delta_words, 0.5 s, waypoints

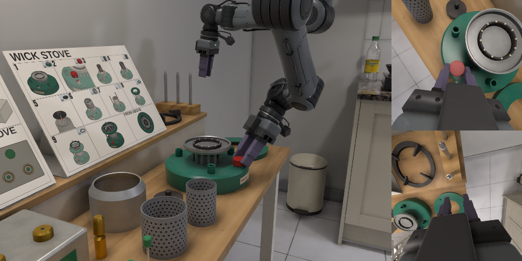R 34 141 1276, -12 99 6, 44 0 90, 32. L 128 328 869, -54 82 -20, -36 0 93, 35. Base. Camera 400, 0 27 96, 100 0 0

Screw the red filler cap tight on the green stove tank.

L left 1 down 1 near 4 cw 25 close 5 B500500500
